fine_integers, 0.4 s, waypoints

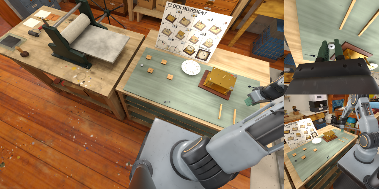R 472 -258 98, 0 -1 -100, -50 86 0, 19. Base. Camera -3 191 729, 40 17 -90, 39 -92 0
47154,-25846,9797,8163,-30274,100,1883,0,0,0

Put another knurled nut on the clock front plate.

50981,-18252,11917,19584,-24519,75,0,5,1,-1
